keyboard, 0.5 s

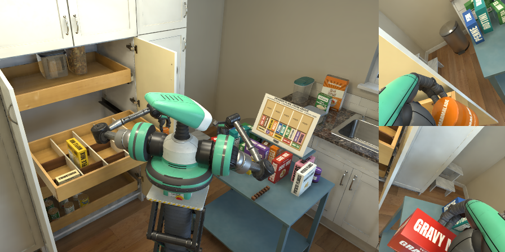R 242 1037 1635, 2 100 1, -28 -1 96, 45, tips 15 17 124, 23 77 125, 5 77 125, -10 43 56, -22 41 51. L -123 1038 1723, 0 100 1, -48 1 -88, 48, tips 16 -17 124, 24 -79 125, 7 -79 125, -10 -43 56, -22 -42 51. Base. Camera 2153, 2 50 86, 100 -4 0

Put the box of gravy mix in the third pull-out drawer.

R> x15 thumb -1 0 -1 middle 1 -1 -1 L> x15 B -34 45 9.8
